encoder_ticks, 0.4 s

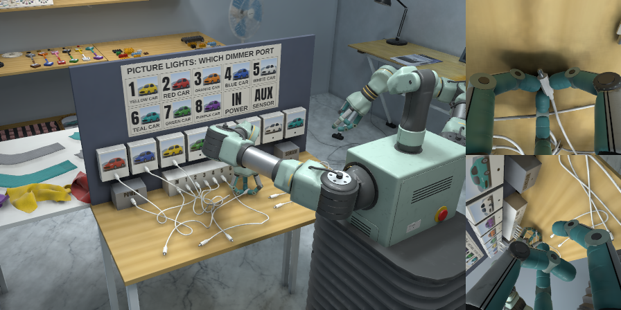R joints 106 64 -92 115 -98 70 34, 510 -223 212, 38 48 -79, -92 14 -37, 31, tips 0 28 102, 19 11 147, -18 10 146. L joints 97 25 -113 83 -106 84 -118, 558 145 5, -1 0 -100, -86 -50 0, 14, tips 0 16 133, 11 -6 131, -13 -9 132. Torso joints 280. Base. Camera -650 927 924, 76 -46 -47, -51 -86 0
3253,2776,1000,3354,930,2850,2438,31,0,28,102,19,11,147,-18,10,146,3146,2333,759,2997,846,3002,701,14,0,16,133,11,-6,131,-13,-9,132,280,0,0,2048

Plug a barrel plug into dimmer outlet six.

3254,2776,1000,3354,930,2850,2438,32,0,28,102,18,11,147,-18,10,146,3167,2335,762,3002,856,3019,692,1,0,13,131,9,-5,130,-10,-5,130,280,0,0,2048
